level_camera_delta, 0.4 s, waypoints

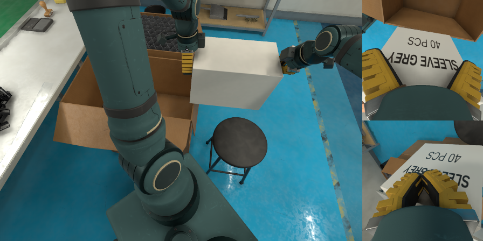R 353 448 468, -11 86 50, -11 49 -87, 0. L 31 465 505, 10 99 -2, 12 0 99, 87. Camera 1387, 0 88 48, 100 0 0

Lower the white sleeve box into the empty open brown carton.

R392497518499496502500 L420497516501500500499
